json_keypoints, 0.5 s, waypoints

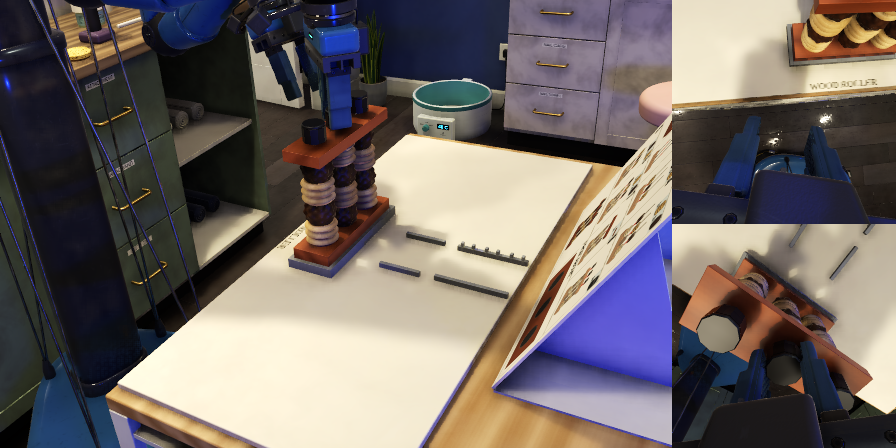R 609 129 205, -1 0 -100, 87 -49 -1, 30. L 445 218 182, 42 0 -91, 0 -100 0, 41. Base. Camera 1271 -483 559, -64 58 -50, 70 71 -7
{"right": {"points": [609.7, 129.0, 325.1, 587.2, 141.3, 205.3, 630.9, 117.0, 205.0]}, "left": {"points": [394.7, 218.2, 290.9, 445.5, 187.6, 182.1, 445.2, 249.0, 182.1]}, "base": [0.0, 0.0, 0.000]}

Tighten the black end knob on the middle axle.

{"right": {"points": [609.0, 129.5, 325.6, 609.2, 152.9, 205.6, 608.1, 106.1, 205.6]}, "left": {"points": [395.3, 218.1, 290.9, 446.0, 187.7, 182.0, 445.6, 249.2, 182.0]}, "base": [0.1, 0.0, 0.000]}
